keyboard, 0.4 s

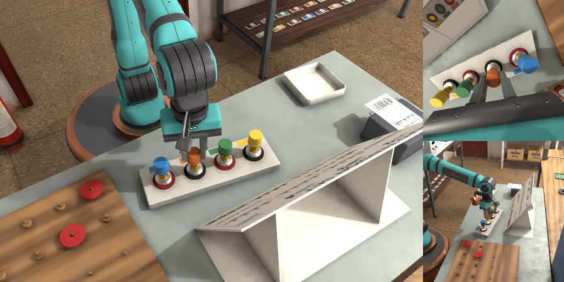R -43 579 457, 0 100 0, -99 0 -15, 28. Camera 664, -1 76 65, 100 1 0

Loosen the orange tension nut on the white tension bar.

> f1 z15
